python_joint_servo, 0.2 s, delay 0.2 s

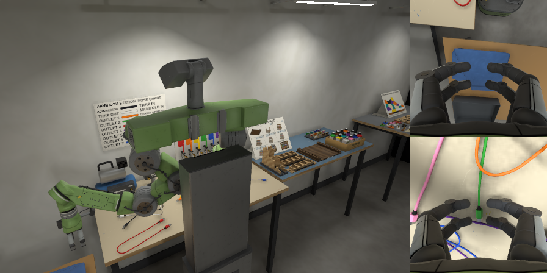R joints 25 6 20 74 136 125 94, 471 -378 25, 0 0 -100, 95 30 0, 25, tips 18 -21 131, 18 21 131, -18 21 131, -18 -20 131. L joints 72 -48 94 66 60 -148 -7, 182 500 193, 0 0 -100, -100 -7 0, 26, tips 18 21 131, 18 -21 131, -18 -21 130, -18 21 131. Torso joints 835. Base. Camera -754 381 982, 81 -43 -39, -48 -88 -3
right.servo_j([0.433, 0.104, 0.348, 1.296, 2.380, 2.177, 1.636])
right.gripper.move(0.025)
right.move_thumb(0.018, -0.021, 0.131)
right.move_index(0.018, 0.021, 0.131)
right.move_middle(-0.018, 0.021, 0.131)
right.move_ring(-0.018, -0.020, 0.131)
left.servo_j([1.248, -0.830, 1.644, 1.156, 1.051, -2.583, -0.126])
left.gripper.move(0.026)
left.move_thumb(0.018, 0.021, 0.131)
left.move_index(0.018, -0.021, 0.131)
left.move_middle(-0.018, -0.021, 0.130)
left.move_ring(-0.018, 0.021, 0.131)
torso.move(0.835)
base.move(0.000, 0.000, 0.000)

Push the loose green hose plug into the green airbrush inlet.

right.servo_j([0.431, 0.131, 0.282, 1.259, 2.450, 2.053, 1.719])
right.gripper.move(0.018)
right.move_thumb(0.018, -0.016, 0.131)
right.move_index(0.018, 0.016, 0.131)
right.move_middle(-0.018, 0.016, 0.131)
right.move_ring(-0.018, -0.015, 0.131)
left.move_thumb(0.018, 0.022, 0.131)
left.move_ring(-0.018, 0.021, 0.130)
